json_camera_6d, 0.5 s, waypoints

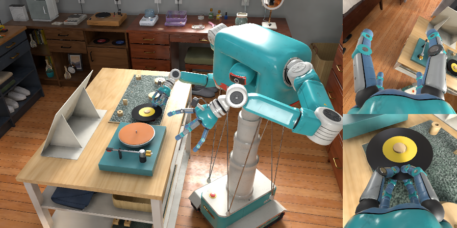R -91 -51 1787, -51 83 -22, -30 7 95, 9, tips 0 -10 123, 12 0 124, 0 12 124, -11 0 125. L 40 59 1038, -78 55 31, -58 -81 -2, 126, tips 0 73 123, 73 0 123, 0 -73 123, -73 0 123. Base. Camera 1026, -3 -81 -58
{"right": {"position": [-0.091, -0.051, 1.787], "rotation": [-0.804, -0.555, -0.214, -0.300, 0.067, 0.952], "gripper": 0.009, "thumb": [0.000, -0.010, 0.123], "index": [0.012, 0.000, 0.124], "middle": [0.000, 0.012, 0.124], "ring": [-0.011, 0.000, 0.125]}, "left": {"position": [0.040, 0.059, 1.038], "rotation": [-0.242, 0.192, -0.951, -0.582, -0.813, -0.016], "gripper": 0.126, "thumb": [0.000, 0.073, 0.123], "index": [0.073, 0.000, 0.123], "middle": [0.000, -0.073, 0.123], "ring": [-0.073, 0.000, 0.123]}, "base": [0.000, 0.000, 0.000]}

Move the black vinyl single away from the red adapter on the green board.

{"right": {"position": [-0.091, -0.050, 1.787], "rotation": [-0.805, -0.554, -0.214, -0.299, 0.067, 0.952], "gripper": 0.000, "thumb": [0.000, 0.011, 0.108], "index": [-0.021, 0.000, 0.099], "middle": [0.000, -0.021, 0.098], "ring": [0.023, 0.000, 0.097]}, "left": {"position": [0.040, 0.059, 1.038], "rotation": [-0.243, 0.193, -0.951, -0.582, -0.813, -0.016], "gripper": 0.126, "thumb": [0.000, 0.073, 0.123], "index": [0.073, 0.000, 0.123], "middle": [0.000, -0.073, 0.123], "ring": [-0.073, 0.000, 0.123]}, "base": [0.000, 0.000, 0.000]}
